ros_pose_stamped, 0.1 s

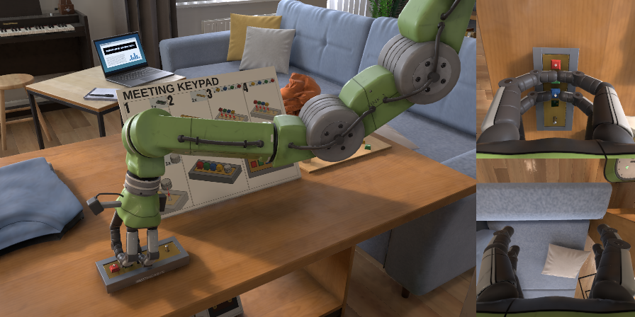R 387 -735 207, 0 0 -100, 0 100 0, 126, tips 18 -74 147, 18 74 147, -18 74 147, -18 -74 147. L 286 668 30, 1 25 -97, 100 -2 1, 0, tips 18 7 130, 18 -4 129, -18 -13 130, -18 12 131. Base. Camera -363 841 574, 75 -48 -46, -53 -85 1
right_pose: {position: {x: 0.3871, y: -0.7346, z: 0.2071}, orientation: {x: 0.000, y: -1.000, z: -0.002, w: 0.001}}
right_gripper: {position: 0.1261}
right_thumb: {thumb_x: 0.0184, thumb_y: -0.0738, thumb_z: 0.1467}
right_index: {index_x: 0.0184, index_y: 0.0736, index_z: 0.1467}
right_middle: {middle_x: -0.0184, middle_y: 0.0736, middle_z: 0.1467}
right_ring: {ring_x: -0.0184, ring_y: -0.0736, ring_z: 0.1467}
left_pose: {position: {x: 0.2862, y: 0.6685, z: 0.0301}, orientation: {x: -0.709, y: -0.694, z: -0.091, w: 0.084}}
left_gripper: {position: 0.0000}
left_thumb: {thumb_x: 0.0184, thumb_y: 0.0069, thumb_z: 0.1296}
left_index: {index_x: 0.0184, index_y: -0.0043, index_z: 0.1293}
left_middle: {middle_x: -0.0184, middle_y: -0.0132, middle_z: 0.1304}
left_ring: {ring_x: -0.0184, ring_y: 0.0124, ring_z: 0.1307}
base: {forward: 0.0000, left: 0.0000, turn_left: 0.000}

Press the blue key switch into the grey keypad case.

right_pose: {position: {x: 0.3873, y: -0.7338, z: 0.2077}, orientation: {x: 0.000, y: -1.000, z: -0.001, w: 0.000}}
left_pose: {position: {x: 0.2865, y: 0.6689, z: 0.0255}, orientation: {x: -0.709, y: -0.694, z: -0.091, w: 0.084}}
left_thumb: {thumb_x: 0.0184, thumb_y: 0.0022, thumb_z: 0.1267}
left_index: {index_x: 0.0184, index_y: 0.0032, index_z: 0.1245}
left_middle: {middle_x: -0.0184, middle_y: -0.0019, middle_z: 0.1248}
left_ring: {ring_x: -0.0184, ring_y: 0.0015, ring_z: 0.1250}
base: {forward: -0.0001, left: 0.0001, turn_left: 0.000}
